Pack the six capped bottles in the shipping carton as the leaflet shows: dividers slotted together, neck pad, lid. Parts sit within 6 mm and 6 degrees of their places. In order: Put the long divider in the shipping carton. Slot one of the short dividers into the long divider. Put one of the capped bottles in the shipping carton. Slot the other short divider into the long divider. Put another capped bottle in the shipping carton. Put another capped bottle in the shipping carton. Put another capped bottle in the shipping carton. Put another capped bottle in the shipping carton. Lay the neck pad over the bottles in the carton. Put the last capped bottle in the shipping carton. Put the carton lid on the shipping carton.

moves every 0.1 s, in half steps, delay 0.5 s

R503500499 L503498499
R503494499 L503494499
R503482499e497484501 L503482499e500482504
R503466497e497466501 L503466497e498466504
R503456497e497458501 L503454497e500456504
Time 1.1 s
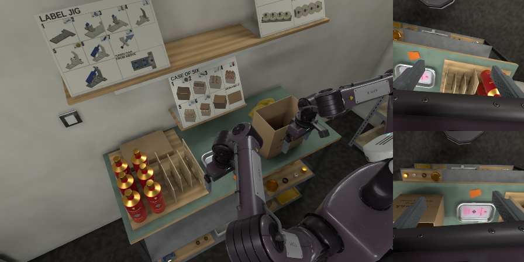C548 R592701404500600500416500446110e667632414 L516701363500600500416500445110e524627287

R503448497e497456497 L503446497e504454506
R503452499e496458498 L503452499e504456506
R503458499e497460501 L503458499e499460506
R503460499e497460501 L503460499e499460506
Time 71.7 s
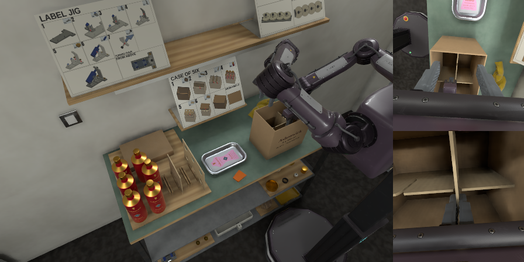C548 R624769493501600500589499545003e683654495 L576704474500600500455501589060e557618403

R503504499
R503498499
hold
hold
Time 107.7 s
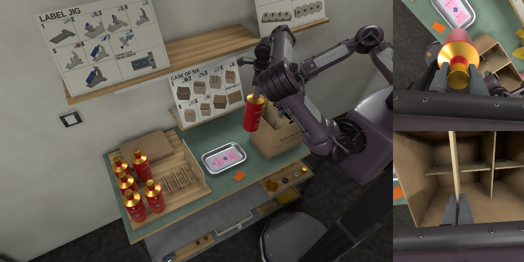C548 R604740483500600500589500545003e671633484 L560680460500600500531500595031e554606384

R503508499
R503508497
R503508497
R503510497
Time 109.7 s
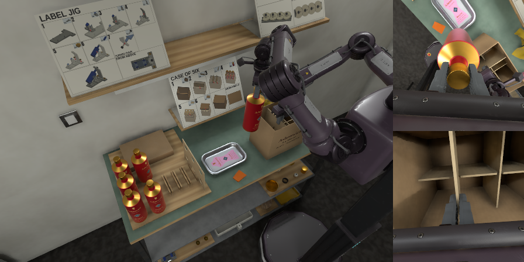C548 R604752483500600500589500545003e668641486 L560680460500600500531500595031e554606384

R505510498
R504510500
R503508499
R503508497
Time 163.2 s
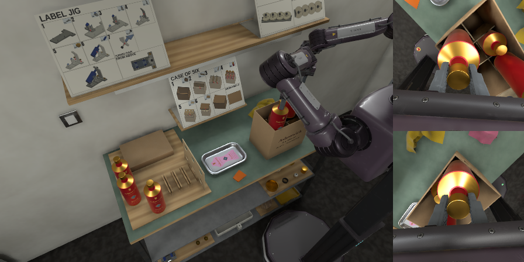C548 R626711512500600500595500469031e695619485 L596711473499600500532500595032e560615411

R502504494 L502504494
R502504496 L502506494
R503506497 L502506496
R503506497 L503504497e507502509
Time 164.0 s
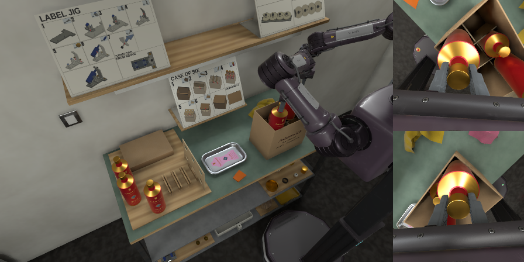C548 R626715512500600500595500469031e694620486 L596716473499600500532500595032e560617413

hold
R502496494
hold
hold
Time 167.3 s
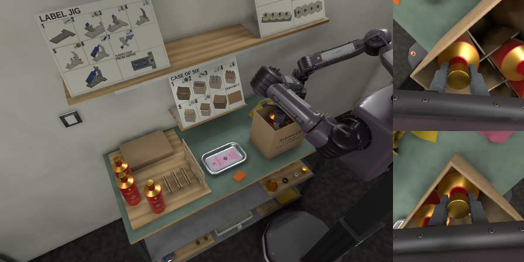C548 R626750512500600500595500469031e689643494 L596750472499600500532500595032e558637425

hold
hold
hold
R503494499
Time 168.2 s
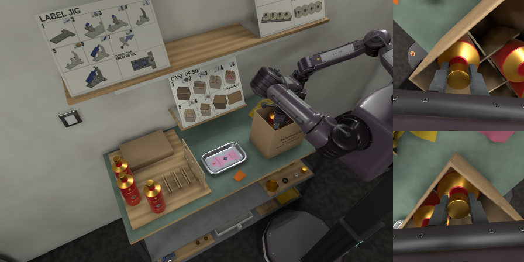C548 R626751512500600500595500469031e689643494 L596751473499600500532500595032e558638425

hold
hold
R503498497500500500515 L502500496498500499515
hold
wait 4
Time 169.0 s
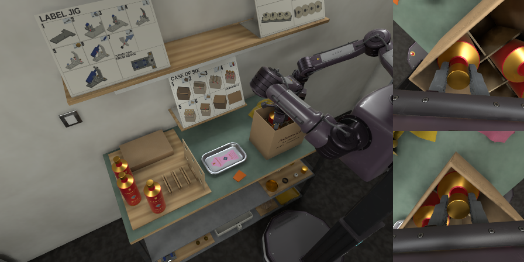C548 R626751512500600500595500469031e689643494 L596751473500600500532500595032e558638425

hold
hold
hold
hold
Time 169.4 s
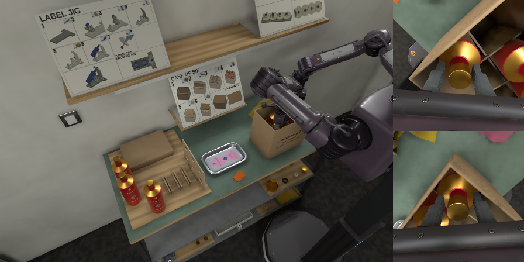C548 R627751512500600500595500469046e690643494 L597751472500600500532500595047e558638425

R500498496
R499498497
R499498497
hold
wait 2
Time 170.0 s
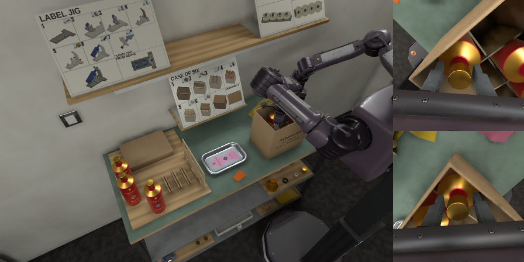C548 R626751512500600500595500469046e689643494 L597751472500600500532500595047e558638425

R503496499 L503496499
R503494499 L503492499
R503488497 L501486498
R503478497 L502478496
R502470496 L502470496
R502464496 L499466497
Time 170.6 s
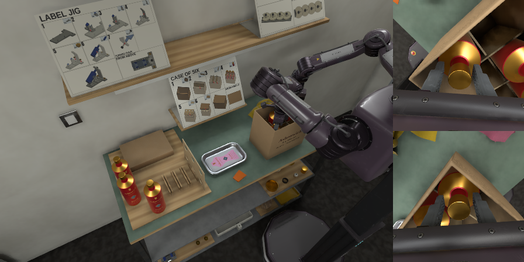C548 R626751512500600500595500469046e689643494 L596751472500600500532500595047e558638425

R501458498 L499462497
R501456498500500500505 L500456500500500500503
R503458493 L499456502
R511460485500500500510 L498458506500500500507
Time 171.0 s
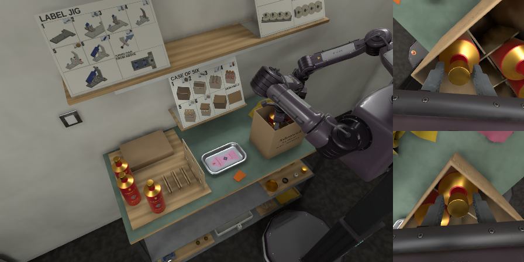C548 R626748512500600500595500469046e690642494 L597748472500600499532500595047e557637424

R517462481 L491462511
R521464476500500500508 L484466517502498501508e508482497
R526466470 L480470522
R528468464 L474470526500500500504
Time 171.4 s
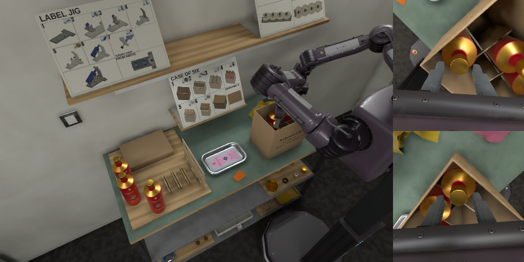C548 R626739512500600500595500469046e692637493 L596740472500600500532500595047e557632422

R529472462e527480492 L470472531
R528476464 L465474535
R524480469 L468478534
R519484476500502500500 L471480531
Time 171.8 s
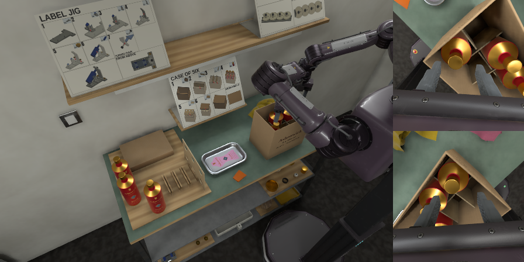C548 R629731508500600500595500469061e697632493 L594732475500600500531500595057e557628419

R514490482 L474484526
R509492489 L479486519
L486490512
R502498496 L493494506
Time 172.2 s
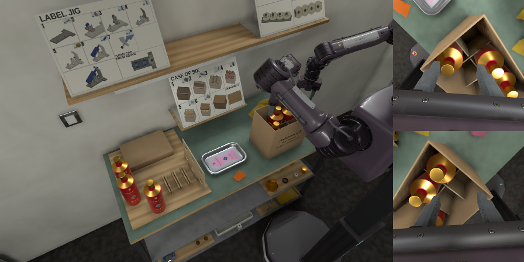C548 R635725501500600500595500469061e705628491 L587726483500600500531500595061e559626419

hold
R502498496 L501498498
hold
hold
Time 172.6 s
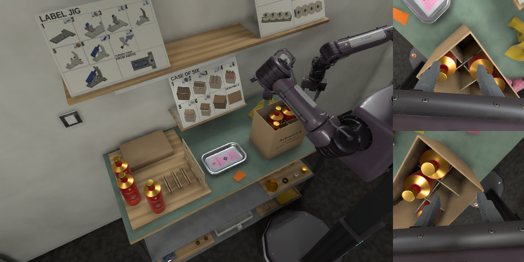C548 R639722497500600500595500468061e709626491 L581722489500600500531500595061e561625421

hold
hold
hold
L499500497
hold
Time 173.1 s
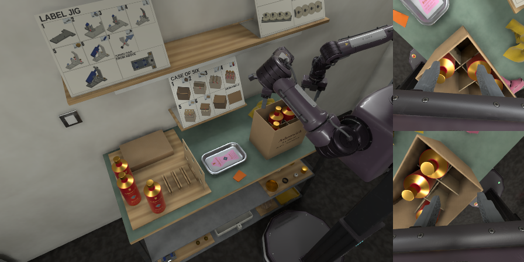C548 R639722497500600500595500468061e709626491 L580721490500600500531500595061e561625421

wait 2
B500501500
B500504500
B500509500
B500513500
B500518500
B500523501
B500527500
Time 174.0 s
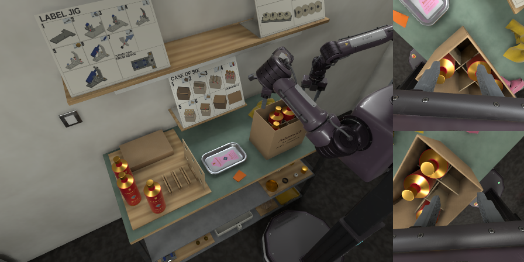C548 R639722497500600500595500468061e709626491 L580722490500600500531500595061e561625421

B500530500
B500534500
B500538501
B501542500
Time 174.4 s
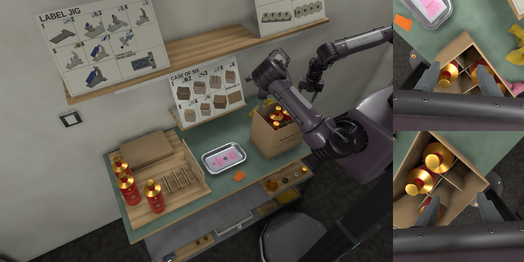C548 R633722494500600500595500468061e704626488 L574722487500600500531500595061e556625418

B501545500
B500548501
B500551501
B500555500
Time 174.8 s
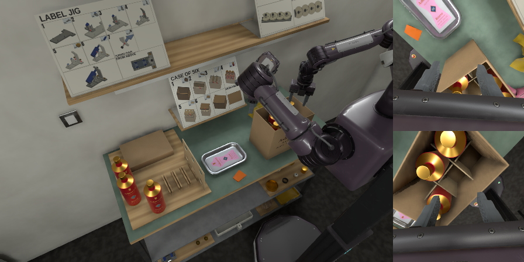C548 R620722488500600500595500468061e692626482 L561721481500600500531500595061e544625412

B500557500
B500558501
B501560501
B501562501
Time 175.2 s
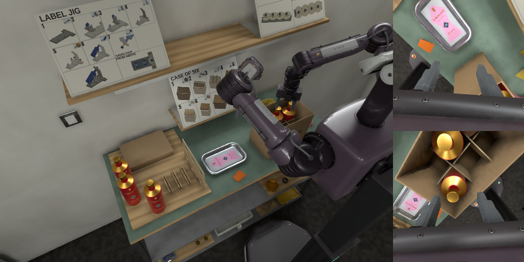C548 R601722479500600500595500468061e673626474 L542722472500600500531500595061e526625403

B500563500
B500564500
B500565501
B500565501
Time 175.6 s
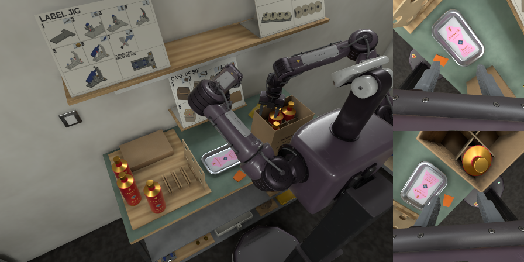C548 R575722465500600500595500469061e645626459 L516721458500600500531500595061e497625389

B500565501
B501565500
B501564500
B500563501
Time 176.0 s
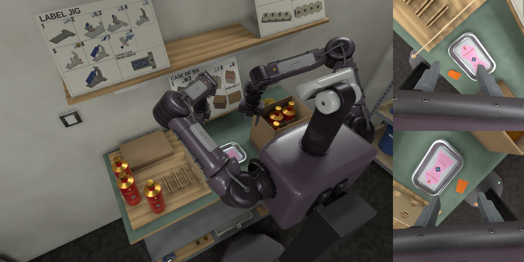C548 R552722454500600500595500469061e625626450 L493722447500600500531500595061e478626379

B500562501
B500561500
B501559500
B501556501
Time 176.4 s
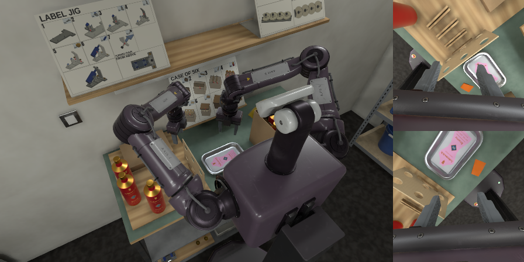C548 R526722441500600500595500469061e599626437 L467721434500600500530500595061e451625366

B500554501
B500551501
B500548500
B500545500
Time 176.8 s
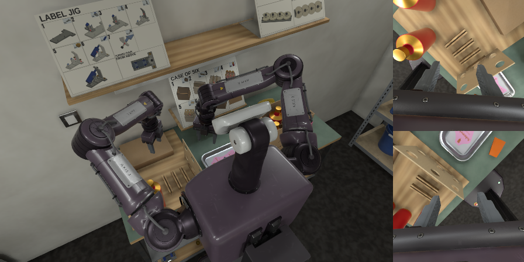C548 R501722428500600500595500469061e574626424 L442722421500600500530500595061e427625353

B500542500
B500538501
B500535501
B500531500
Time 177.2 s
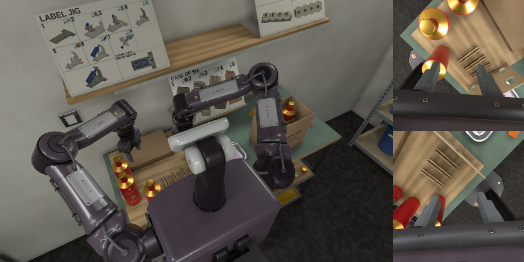C548 R477722416500600500595500469061e547626411 L418722409500600500530500595061e400625340

B501526500
B501522500
B500518500
B500513500
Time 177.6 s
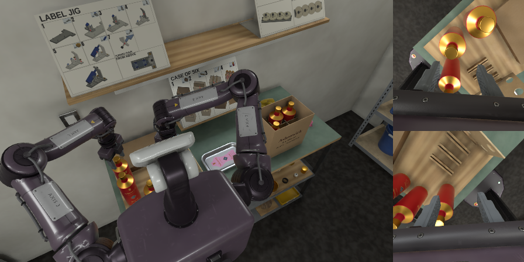C548 R463722409500600500595500469061e535626405 L404722402500600500530500595061e388625333

B500509500
hold
hold
hold
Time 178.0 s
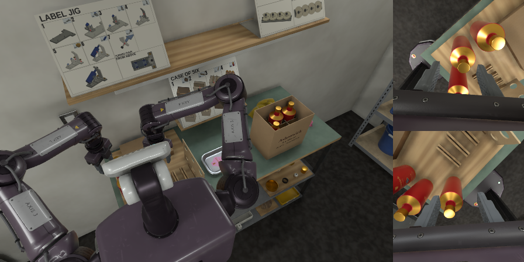C548 R452722404500600500595500469061e524626400 L394722397500600500530500595061e377625328

hold
hold
hold
hold
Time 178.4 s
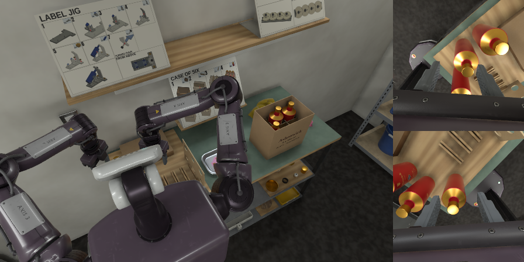C548 R449722403500600500595500469061e520626398 L391722395500600500530500595061e373625326

hold
hold
hold
hold
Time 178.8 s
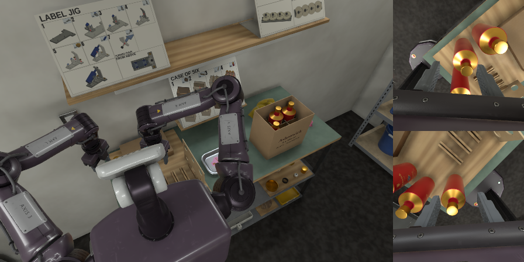C548 R450722403500600500595500469061e520626398 L391722396500600500530500595061e373625326

hold
R498500495 L501500498
R496502490 L501502503
R494506484 L503508508
R491510481 L503512512
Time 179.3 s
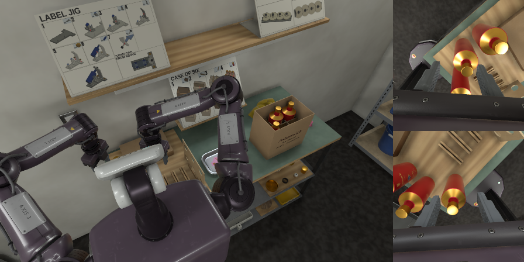C548 R450722403500600500595500469061e520626398 L391722396500600500530500595061e373625326

R487512475 L506516518
R482514471 L506520522
R480516465 L507524525500502500500
R477518462 L505524528
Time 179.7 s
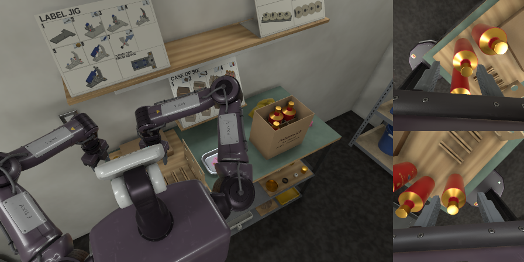C548 R449723402500600500595500469061e520627398 L391722396500600500530500595061e373626327

R476518464 L506524531
R477520468 L506524531e521540533
R482522475 L507522529
R488522482500502500500 L505518528
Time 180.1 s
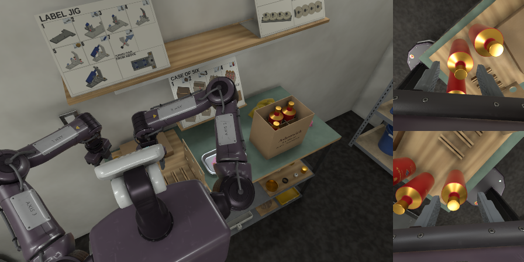C548 R446725397500600500595500469061e516628398 L392726401500600500530500595061e376629331

R493520486 L507514529
R497518492 L506512527
R500516496 L502510525
R502514496 L501508522
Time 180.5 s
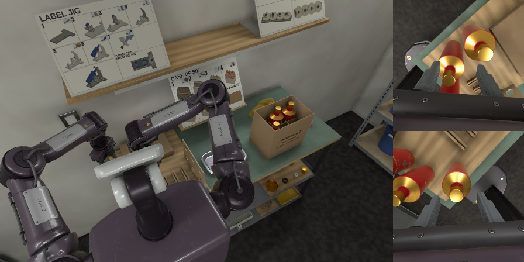C548 R441730390500600500595500469061e509631399 L393731408500600500531500595061e380635338

R502510496 L501506518e526532520
R502506496 L501504513
R501502498 L501502507
L502500501
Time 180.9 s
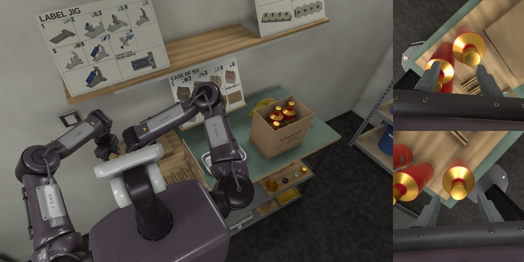C548 R439735387500600500595500469061e505633399 L394735415500600500531500595061e386640343

hold
hold
hold
hold
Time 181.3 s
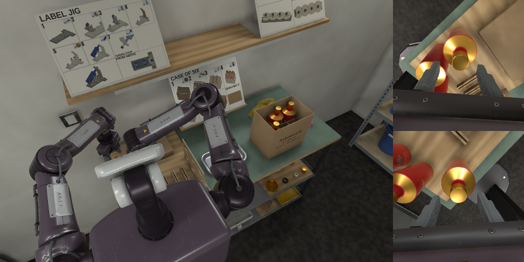C548 R439737387500600500595500469061e505635400 L394737420500600500531500595061e391645347

hold
R501502498 L500502496
R501506498 L500506496
R502512496 L501512494500502500500
R500516496e489506500 L501516494
R499520497 L501522494
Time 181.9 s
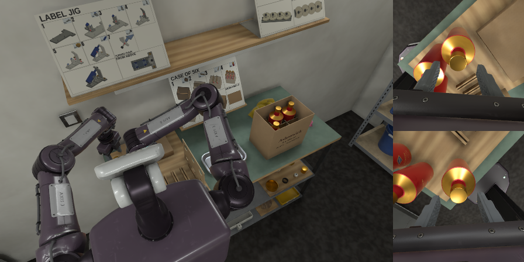C548 R439738387500600500595500469061e505635400 L394737421500600500531500595061e392645347

R499522497 L500526496
R502526496 L500526496
R501526498 L500524496
R499524497502498501500 L500522496e508532508
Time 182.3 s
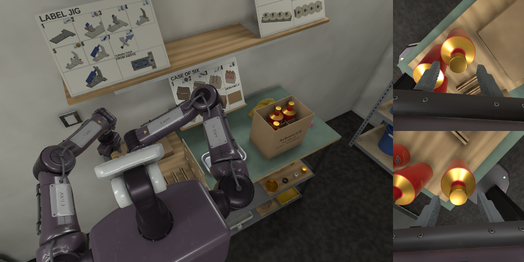C548 R439740387500600500595500469061e504636400 L394740421500600500531500595061e392647347

R500518496 L500518496
R499512497 L498514495
R499508497 L500508496
hold
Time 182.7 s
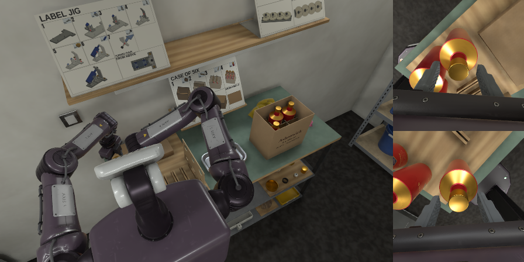C548 R439746387500600500595500469061e502639400 L394746421500600500531500595061e392651348

hold
hold
hold
L501498494
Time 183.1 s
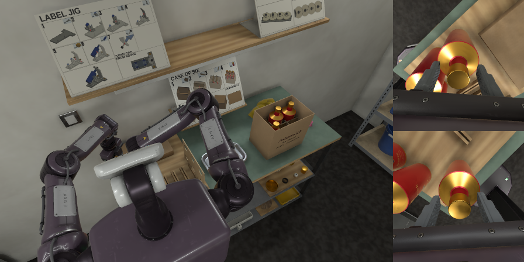C548 R438749387500600501595500469061e501641401 L394749421500600500531500595061e392654349

hold
L501498494
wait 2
R501498498500500500460 L501498494500500500460
R501498498500500500460 L501498494500500500460
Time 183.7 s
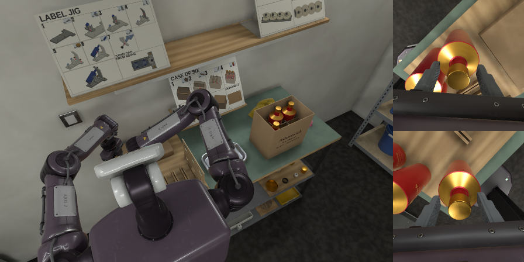C548 R438750387500600501595500469061e500641401 L394750421500600500531500595061e392654349

R502498496500500500460 L502498496500500500460
R502500496
R501500498500500500460 L501500494500500500460
R501498498500500500460 L501500494500500500465
R501498498500500500469
hold
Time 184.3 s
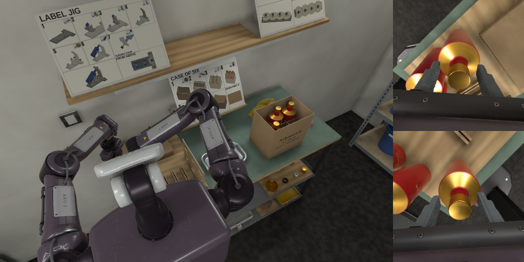C548 R438750387500600500595500469061e500641401 L394749421500600500531500595061e392654348

hold
hold
hold
hold
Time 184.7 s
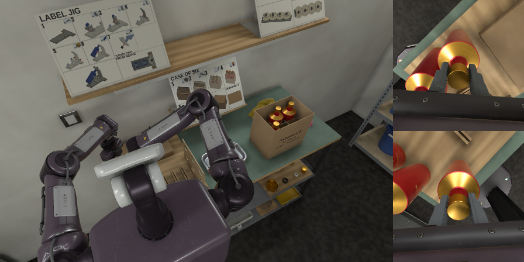C548 R439750387500600500595500469031e501641401 L394749421500600500531500595032e392654348

R501496498 L501498494
R502494496 L501496494
R502488496 L498492495
R502482496 L497486492
R502476496 L492480488
R502472496 L489478485
R502464496 L481474479
R503460499 L476472475
